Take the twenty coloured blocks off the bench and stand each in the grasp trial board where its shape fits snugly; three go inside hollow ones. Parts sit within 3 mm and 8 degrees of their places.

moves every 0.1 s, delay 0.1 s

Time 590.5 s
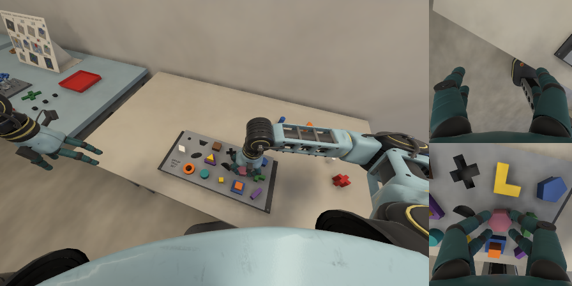C557 R528627303500600499598500482030t519477630i519523631m481522630r481477631e603573288 L390598298501600499599499513112t519566631i519434631m481434631r481566631e372549224

R554478504500510499500t500499501i500501501
R566487504500513499500t500499500m500501500
R574494504500517499500
R578497503500519500500
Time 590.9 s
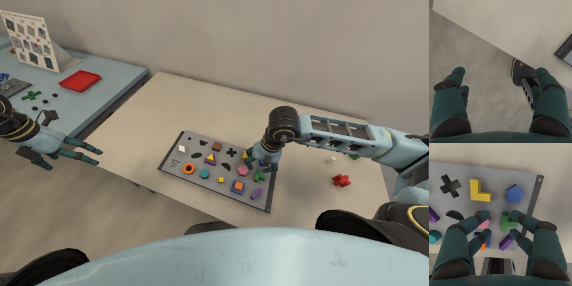C557 R543619304500600500596500472032t519476631i519524631m481524631r481475631e615564278 L390598298501600499599499513112t519566631i519434631m481434631r481566631e372549224

R579498500500521500500
R580498496500522499500
R580499493500522499500e509459437
R580501491500523499500
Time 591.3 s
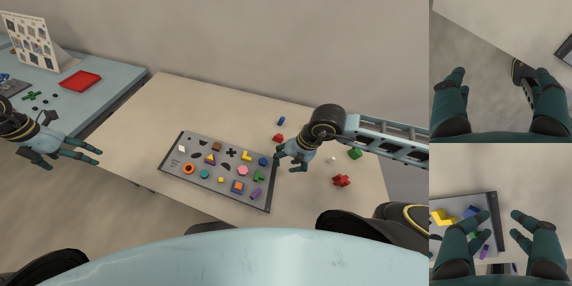C557 R568619305500600499587500451033t519475631i519524632m481524631r481475631e625549255 L390598298501600499599499513112t519566631i519434631m481434631r481566631e371549224

R578501489500522500500
R577501486500521500500
R576501483500520499500
R575503481500518499500
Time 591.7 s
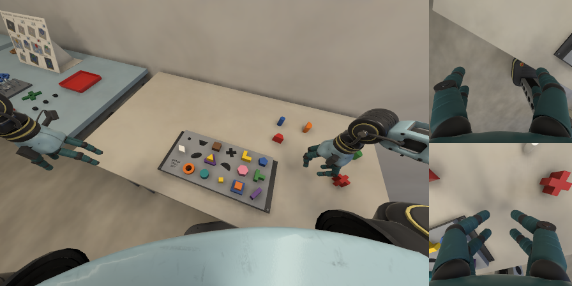C557 R594619302499600499572500431033t519475631i519524632m481524631r481475631e625538237 L390598299501600499599499513112t519566631i519434631m481434631r481566631e371549224

R567507481500515499500e493489476
R555512482500511499500
R538516487500507499500
R522517491
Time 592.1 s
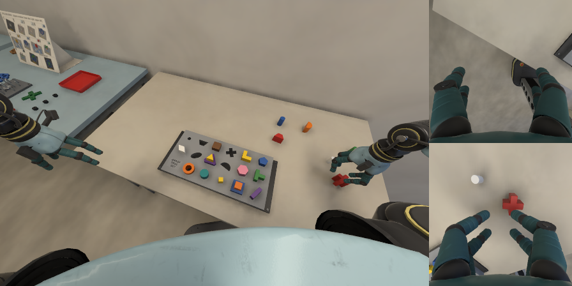C557 R619622296499600499557500418033t519475631i519524632m481524631r481475631e622533228 L390598299501600499599499513112t519566631i519434631m481434631r481566631e371549224

R510513495
R504508497
hold
hold
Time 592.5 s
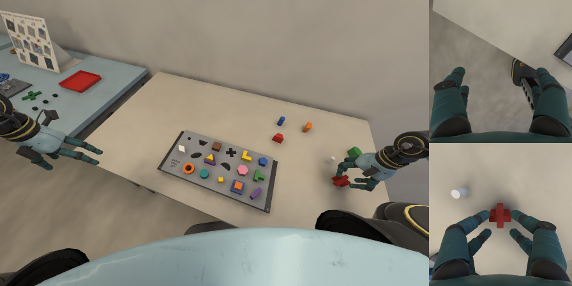C557 R623626294499600499556500417033t519475631i519524632m481524631r481475631e622533228 L390598299501600499599500513112t519566631i519434631m481434631r481566631e371549224

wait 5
R499499499
hold
hold
hold
R499502500t500502500i500496499m500497500r500504499
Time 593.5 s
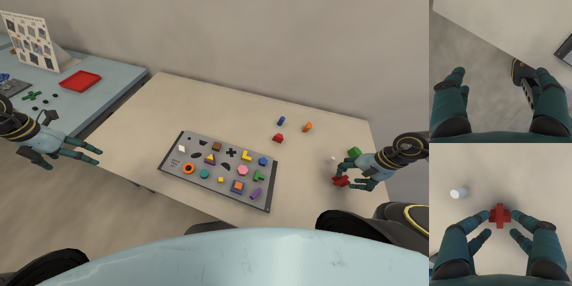C557 R623626294500600499556499417033t519475631i519524632m481524631r481475631e622533228 L390598299501600499599500513112t519566631i519434631m481434631r481566631e371549224

R499504501500501500500t500505499i500490497m500492498r500510497
R499509501t500502500i500496499m500497500r500504499
R500512500t500506499i500491498m500492498r500509498
R500513500t500500501i500503501m500502501r500497501
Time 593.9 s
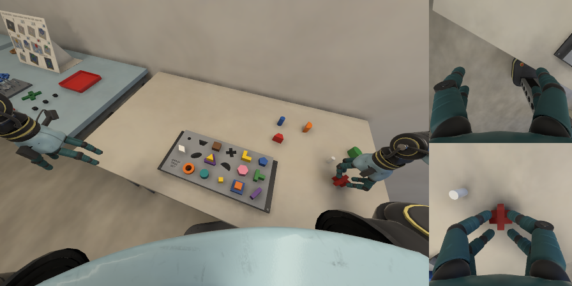C557 R623628295500600499555499416024t519478631i519518630m481520630r481481630e623534229 L390598299501600499599500513112t519566631i519434631m481434631r481566631e371549224

R500511500
R500507499
Rt500499500
hold
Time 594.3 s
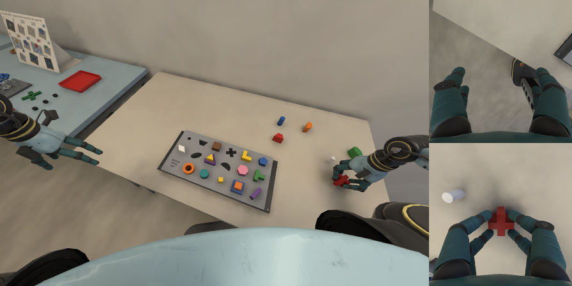C557 R623632295500600499555499416026t519479631i519520631m481521631r481479631e623535231 L390598299501600499599500513112t519566631i519434631m481434631r481566631e371549224

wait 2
Rt500505500i500496500m500495500r500504500
hold
R500499500t500505500i500496500m500495500
Rt500505500i500496500m500495500r500504500
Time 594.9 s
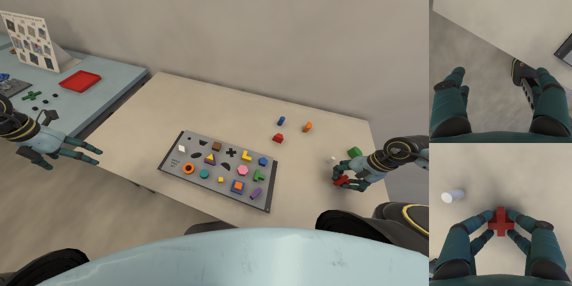C557 R623632295500600499555499416021t519482631i519519631m481519631r481481631e623535231 L390598299501600499599500513112t519566631i519434631m481434631r481566631e371549224

Rt500505500i500496500m500495500r500504500
Rt500505500i500496500m500495500r500504500
Rt500505500i500496500m500495500r500504500
Rt500500499i500501500m500499500r500504500
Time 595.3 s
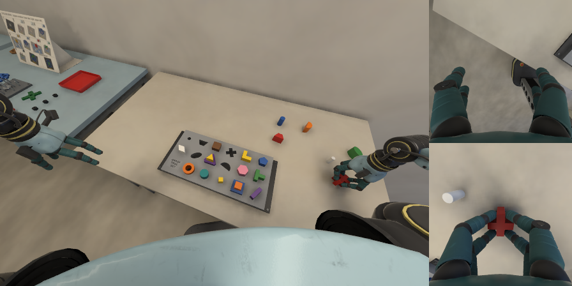C557 R623632295500600499555499416012t519487631i519515631m481514631r481485631e623535231 L390598299501600499599500513112t519566631i519434631m481434631r481566631e371549224

Rt500504498i500494498m500494498r500505498
Rt500508496i500488495m500488494r500511495
R500494499t500511496i500482493m500483492r500515493
R501484499i500484493
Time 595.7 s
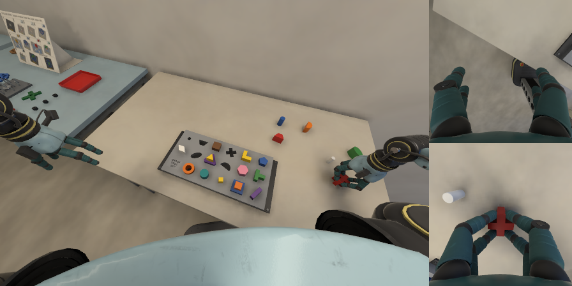C557 R623632295500600499555499416010t519488631i519514631m481513631r481487631e623535231 L390598299501600499599500513112t519566631i519434631m481434631r481566631e371549224

R494471500t500510496
R483461504500501500500e496494487
R465461510500503500500e499500494
R447470517500506500500
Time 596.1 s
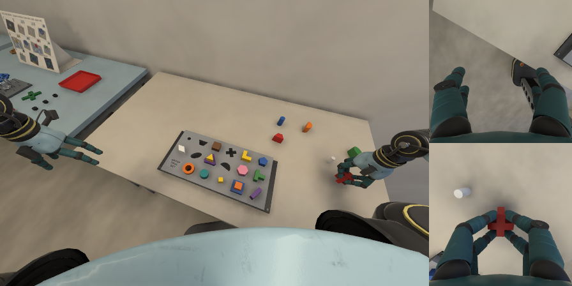C557 R621624296500600499555499416009t519489631i519514631m481512631r481487630e622533228 L390598299500600499599500513112t519566631i519434631m481434631r481566631e371549224

R433482520500508500500
R426491521500510500500
R424496520500511501500
R423499520500512501500
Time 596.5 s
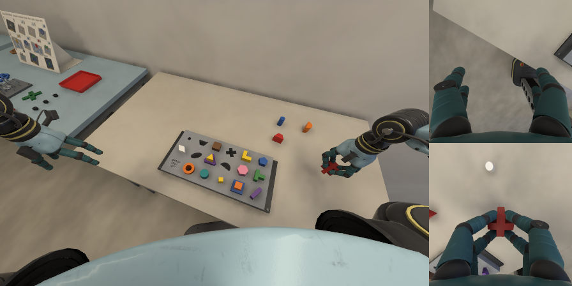C557 R598616303501600499546499411009t519489631i519514631m481512631r481487630e625538238 L390598299500600499599500513112t519566631i519434631m481434631r481566631e371549224

R422500520500512501500
R422500521500513501500
R423499522500513501500
R424499521500513501500
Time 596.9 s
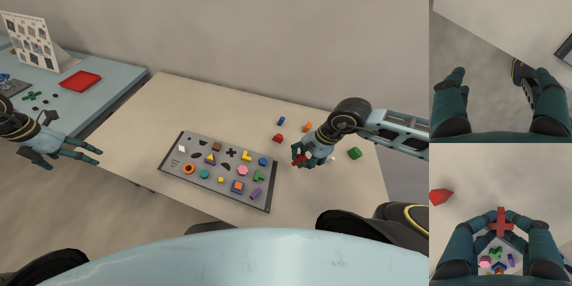C557 R576616309500600499535499406009t519489631i519514631m481512631r481487630e625547253 L390598299500600499599500513112t519566631i519434631m481434631r481566631e371549224

R423499519501513501500e466543571
R421499519501512501500
R421500519501512500500
R423501521501511500500
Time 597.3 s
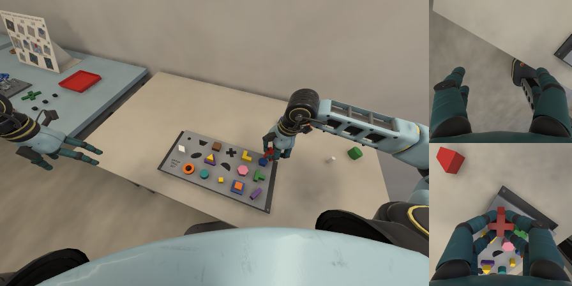C557 R550616316500600499521499402009t519489631i519514631m481512631r481487630e615562277 L390598298500600499599500513112t519566631i519434631m481434631r481566631e371549224

R430506520501509500500
R440513517501507501500
R455518511
R471520506501503501500
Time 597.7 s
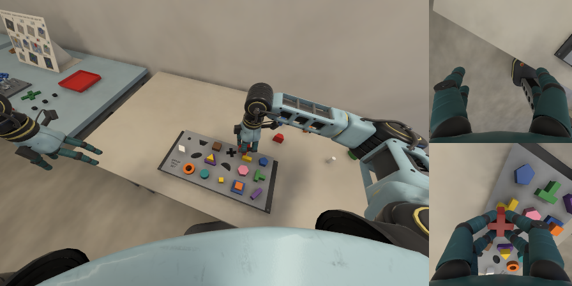C557 R526618322500600499510499400009t519489631i519514631m481512631r481487630e596571294 L390598298501600499599500513112t519566631i519434631m481434631r481566631e372549223

R485518502
R493513500
hold
R500503499
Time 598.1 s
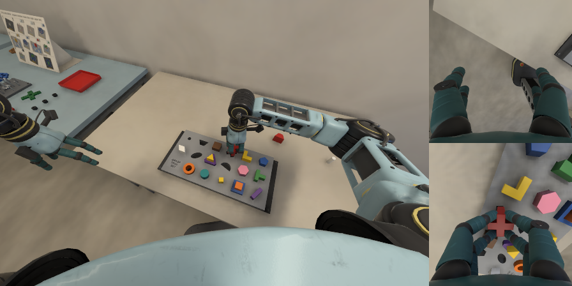C557 R518624324500600499507499400009t519489631i519514631m481512631r481487630e589575298 L390598298501600499599499513112t519566631i519434631m481434631r481566631e372549223

hold
hold
hold
hold
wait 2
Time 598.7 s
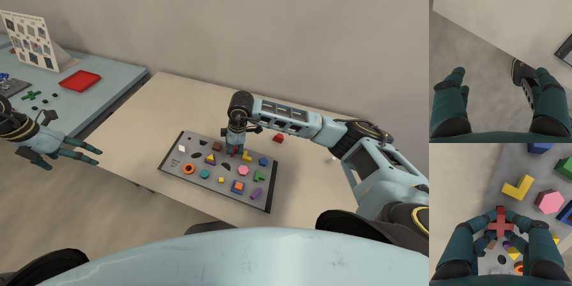C557 R518625324500600499507499400009t519489631i519514631m481512631r481487630e589575298 L390598298501600499599499513112t519566631i519434631m481434631r481566631e372549223

hold
hold
hold
R502500499
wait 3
R500500500499497500500
R499502501498495500500
R499505501
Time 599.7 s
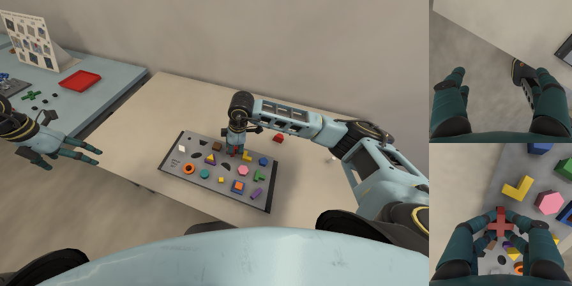C557 R518625324500600499508499400009t519489631i519514631m481512631r481487630e589575297 L390598298501600499599499513112t519566631i519434631m481434631r481566631e372549223

R499507501
R500506500500499501500
hold
hold
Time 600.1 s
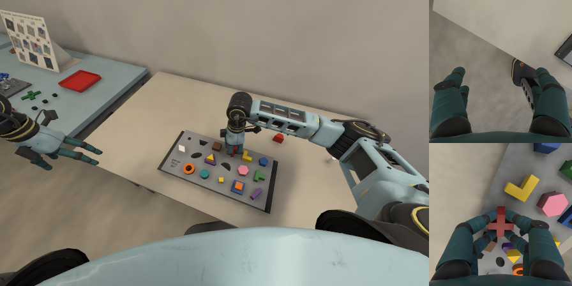C557 R517627325500600497512497401009t519489631i519514631m481512631r481487630e588576298 L390598298501600499599499513112t519566631i519434631m481434631r481566631e372549223

hold
hold
R501503499
R501506500
R502508500
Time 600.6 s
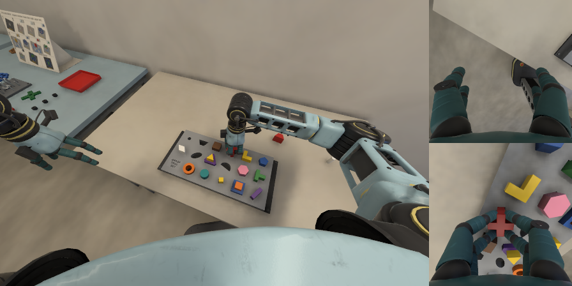C557 R517628325499600498512498401009t519489631i519514631m481512631r481487630e589576298 L390598298501600499599499513112t519566631i519434631m481434631r481566631e372549223

R502507500
R502505500
hold
hold
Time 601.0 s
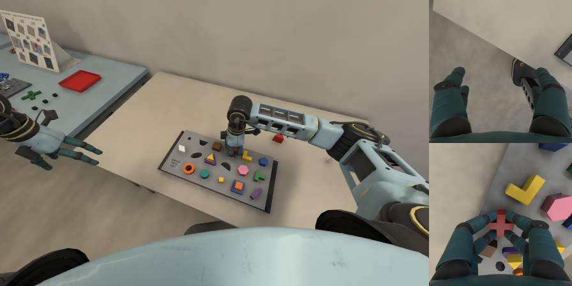C557 R518630325499600497512498401009t519489631i519514631m481512631r481487630e589577297 L390598298501600499599499513112t519566631i519434631m481434631r481566631e372549224

hold
Rt500507498i500488495m500488495r500511496
R501499500t500502500i500496499m500496499r500504499
Rt500499500i500501500m500501500r500499500
R500498499t500497500i500503500m500503500r500497500
R500498499t500495500i500505500m500505500r500495500
R500496499t500493500i500505500m500506500r500494500
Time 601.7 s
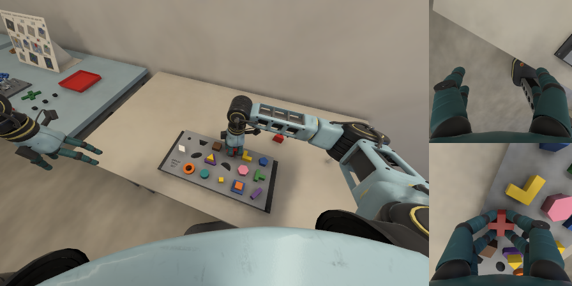C557 R518630325499600498512498401013t519487631i519516631m481514631r481485631e589577297 L390598298501600499599499513112t519566631i519434631m481434631r481566631e372549224

R502487498r500496500
R507478497i500501500m500502500
R523470496
R542469494501499500500
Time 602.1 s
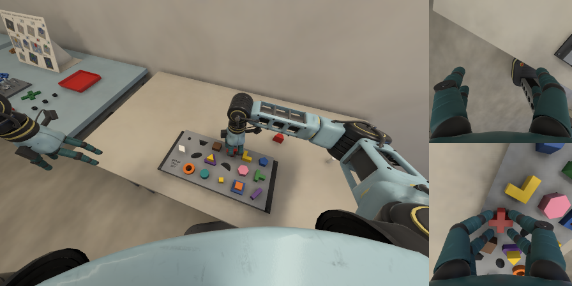C557 R518627325499600498512498401024t519481631i519520631m481520631r481481631e589575297 L390598298501600499599499513112t519566631i519434631m481434631r481566631e372549223

R558477492
R568487491501499499500
R575495490500499499500
R578499490500498499500
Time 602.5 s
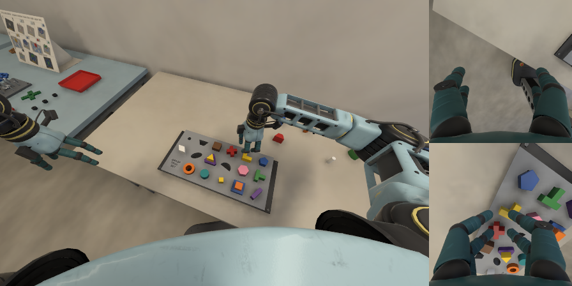C557 R534618323499600499513500401024t519480631i519520631m481519631r481480631e603570290 L390598298501600499599499513112t519566631i519434631m481434631r481566631e372549223

R581500491
R583500491500498500500
R584499492499498500500
R584497493
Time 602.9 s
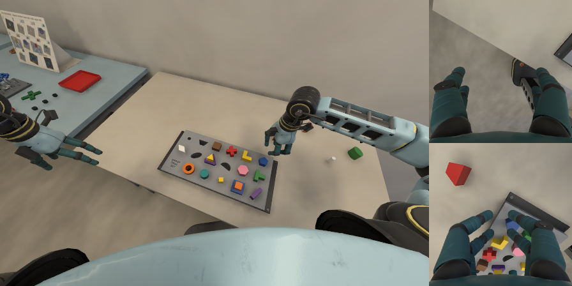C557 R560618321499600500515500401024t519480631i519520631m481519631r481480631e619560271 L390598298501600499599499513112t519566631i519434631m481434631r481566631e372549224

R582496493500498499500
R581497492
R581500492500498499500
R579503492
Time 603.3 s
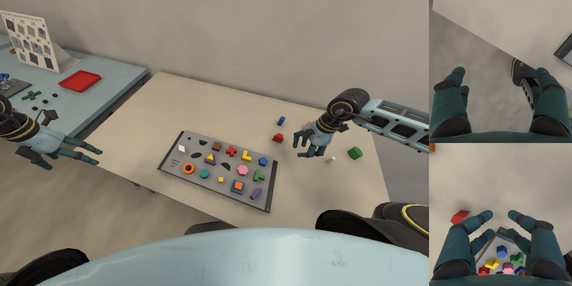C557 R591618318499600499517499401024t519480631i519520631m481519631r481480631e625545251 L390598298501600499599499513112t519566631i519434631m481434631r481566631e371549224

R570509493e501488478
R558515493
R540518495
R525519496
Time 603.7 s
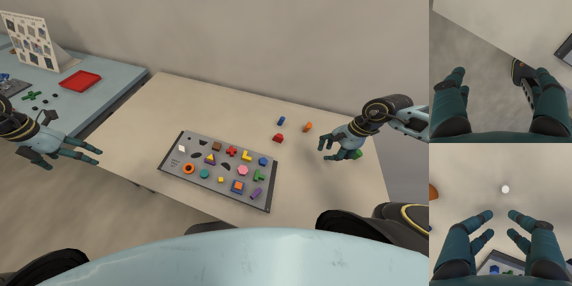C557 R611620317498600499518499402024t519480631i519520631m481519631r481480631e625542246 L390598299501600499599499513112t519566631i519434631m481434631r481566631e371549224

R512514498
R505509498
hold
hold
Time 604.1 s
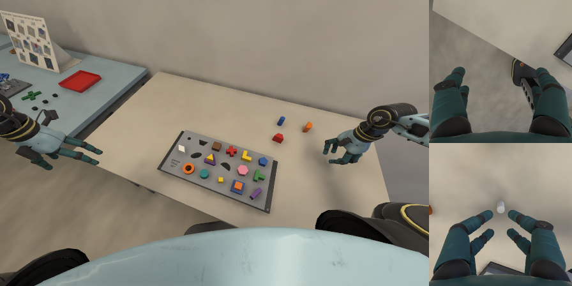C557 R618626316499600499518499402024t519480631i519520631m481519631r481480631e625543246 L390598298501600499599500513112t519566631i519434631m481434631r481566631e371549224

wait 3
R500500499
Rt500498500i500502500m500503500r500498500
R500502499
R499504500t500498500
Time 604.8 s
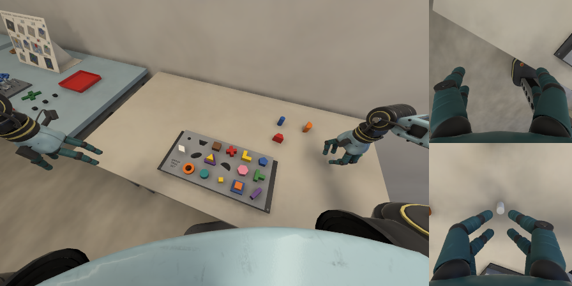C557 R618626316499600499518499402025t519480631i519521631m481520631r481480631e625543246 L390598298501600499599500513112t519566631i519434631m481434631r481566631e371549224

R499509500
R500513500r500499500
R500513499
R500511499
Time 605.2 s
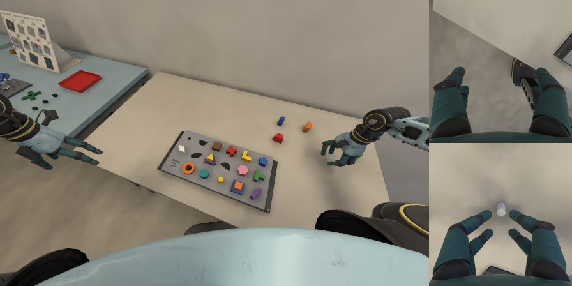C557 R618629316499600499518499402028t519478631i519522631m481522631r481478631e625544247 L390598298501600499599500513112t519566631i519434631m481434631r481566631e371549224

hold
R500503499
hold
hold
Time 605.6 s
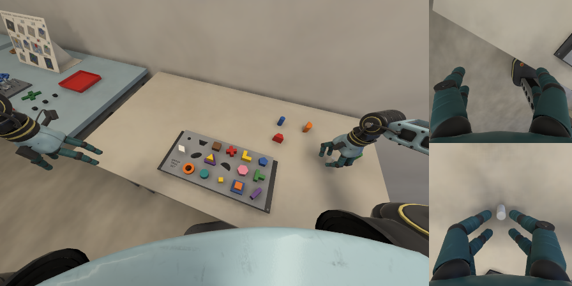C557 R618632316499600499518499402028t519478631i519522631m481522631r481478631e625544248 L390598298501600499599500513112t519566631i519434631m481434631r481566631e371549224

hold
hold
hold
R499499499
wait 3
Rt500505500i500495500m500494500r500504500
R500499499
Rt500505500i500495500r500504500
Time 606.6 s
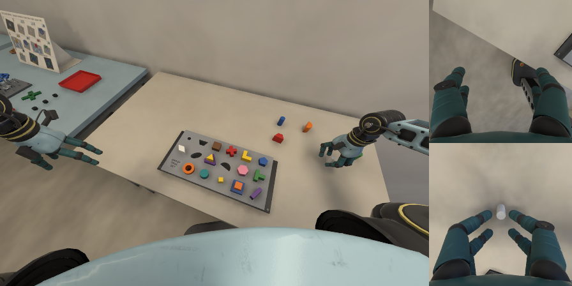C557 R617632316499600499518499402022t519481631i519519631m481519631r481480631e625544248 L390598298501600499599500513112t519566631i519434631m481434631r481566631e371549224

Rt500505500i500495500m500494500r500504500
Rt500505500i500495500m500494500r500504500
Rt500505500i500495500m500494500r500504500
Rt500505500i500495500m500495500r500504500
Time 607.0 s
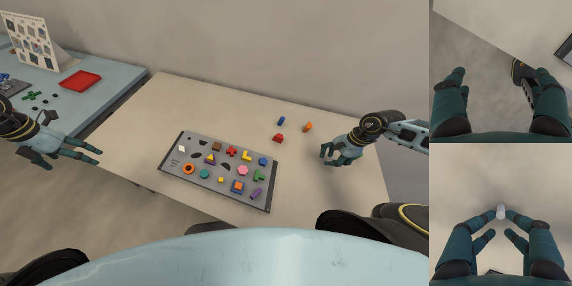C557 R617632316499600499518499402013t519486631i519515631m481513631r481484631e625544248 L390598298501600499599500513112t519566631i519434631m481434631r481566631e371549224

Rt500499500i500500499r500504501
Rt500499499r500504500
Rt500504499i500495498m500497499r500501499
R501497499t500509497i500489496m500491496r500507496
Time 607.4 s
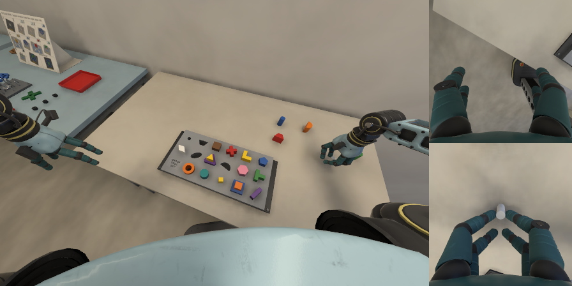C557 R618632316499600499518499402014t519486631i519515631m481510631r481488631e625544248 L390598298501600499599500513112t519566631i519434631m481434631r481566631e371549224

R500488499500499500500t500512496i500483494m500486493r500512494
R497477500t500512495i500481493m500486493r500513494
R483467502501498500500
R467463503500497500500
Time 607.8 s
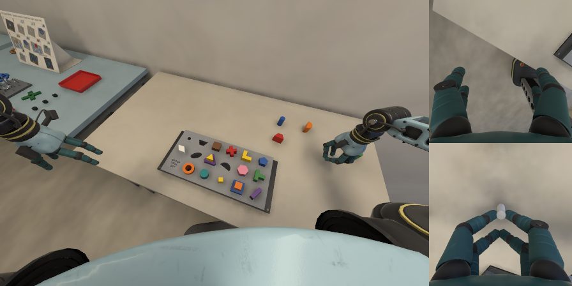C557 R617627316500600499519499402009t519488631i519514631m481504629r481492629e625543247 L390598298501600499599500513112t519566631i519434631m481434631r481566631e371549224

R447469506500495500500i500482492
R432480509500493500500
R424490511500491500500
R422496512500490501500
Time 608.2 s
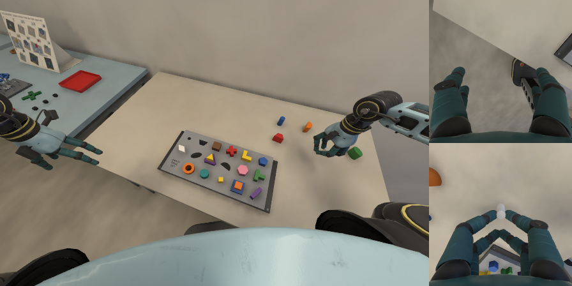C557 R600618319500600499525499403009t519488631i519514631m481504629r481492629e625544248 L390598299501600499599500513112t519566631i519434631m481434631r481566631e371549224

R422498511500489501500
R421499511500488501500
R420499511500488500500e478534556
R419499511500487500500
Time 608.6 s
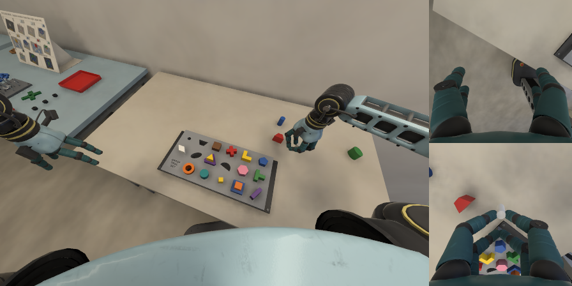C557 R574617323500600499537499407009t519488631i519514631m481504629r481492629e623554262 L390598298500600499599500513112t519566631i519434631m481434631r481566631e371549224

R421500512500487500500
R422501513500486501500
R422501513500486501500
R421501512501486501500
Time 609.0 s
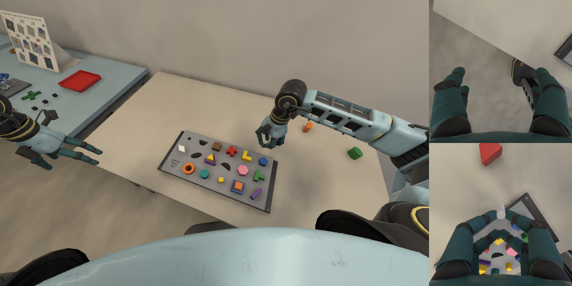C557 R547617327500600498551498414009t519488631i519514631m481504629r481492629e612564282 L390598298500600499599500513112t519566631i519434631m481434631r481566631e372549224

R422500510501486501500
R424499508501486501500
R425498508501486501500
R424498509501486501500
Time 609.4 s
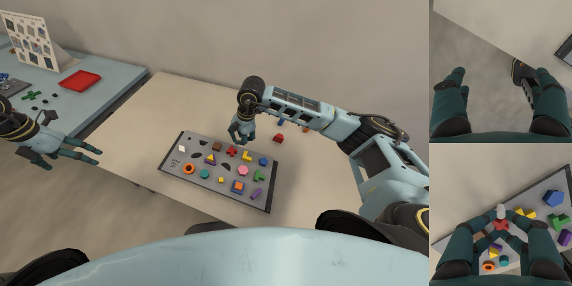C557 R522618331501600498564498423009t519488631i519514631m481504629r481492629e593571297 L390598298500600499599500513112t519566631i519434631m481434631r481566631e372549223

R422498510501487501500
R420498511501488501500
R420499512501489501500
R421501512501490501500
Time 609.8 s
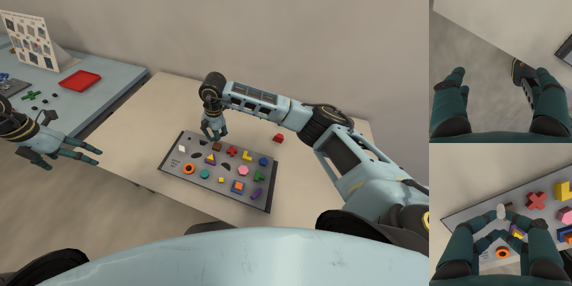C557 R495617334501600498575498433009t519488631i519514631m481504629r481492629e569571306 L390598298500600499599500513112t519566631i519434631m481434631r481566631e372549223

R430505510501492501500
R440510508502494501500
R459514506
R475516505502498502500
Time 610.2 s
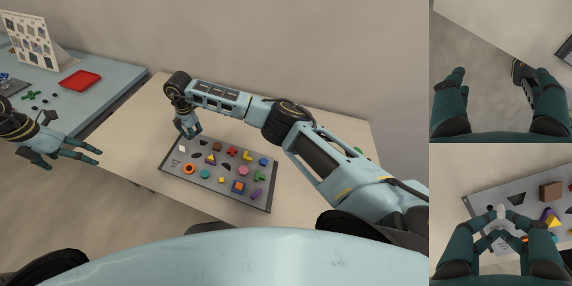C557 R472619338502600498580497441009t519488631i519514631m481504629r481492629e544568307 L390598298501600499599500513112t519566631i519434631m481434631r481566631e372549223

R490514504
R498511503
R501506501
R501503500
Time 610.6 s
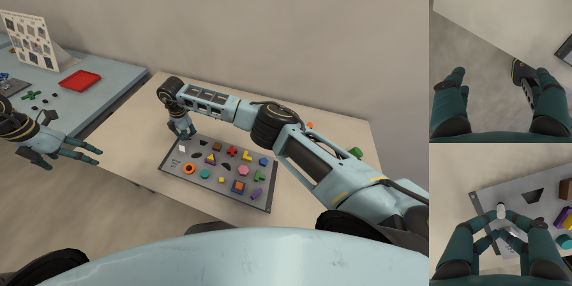C557 R467624339501600499581499442009t519488631i519514631m481504629r481492629e536568304 L391598298501600499599499513112t519566631i519434631m481434631r481566631e372549223

hold
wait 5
R502499499
R503499499
hold
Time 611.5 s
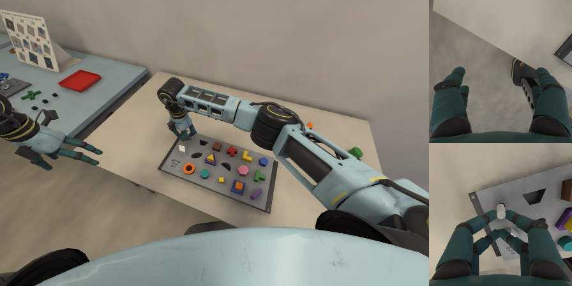C557 R467624339500600499581499441009t519488631i519514631m481504629r481492629e536568304 L390598298501600499599499513112t519566631i519434631m481434631r481566631e372549223

hold
hold
hold
R500501498499500498500
R500504497
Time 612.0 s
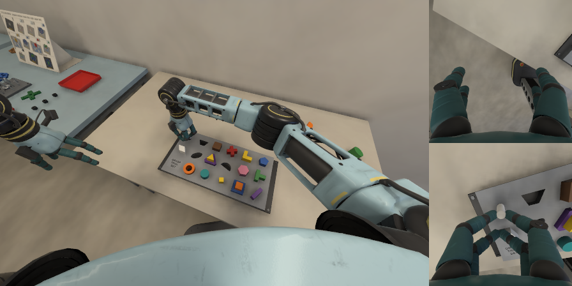C557 R468624339500600499581499441009t519488631i519514631m481504629r481492629e536568305 L390598298501600499599499513112t519566631i519434631m481434631r481566631e372549223

R499506497499500498500
R500507498
R501505499
R501503499
